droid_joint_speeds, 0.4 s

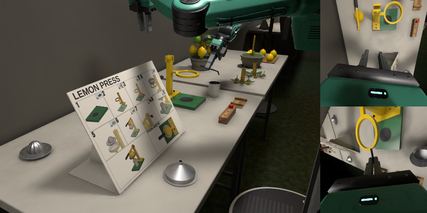R joints 69 43 -97 123 -127 41 93, 472 -16 181, 22 63 -75, 2 -77 -64, 5. L joints 77 33 -59 79 84 -104 -64, 688 198 367, -2 -21 -98, -95 30 -5, 30. Torso joints 802. Base. Camera 158 1221 500, 38 -84 -39, -91 -41 0

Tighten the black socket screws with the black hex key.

[-0.23, 0.02, 0.51, -0.35, 0.35, -0.51, 0.77, 1.00, 0.16, 0.20, 0.08, 0.35, 0.33, 0.28, 0.62, 0.73, 0.001, 0.000, 0.000, 0.000]
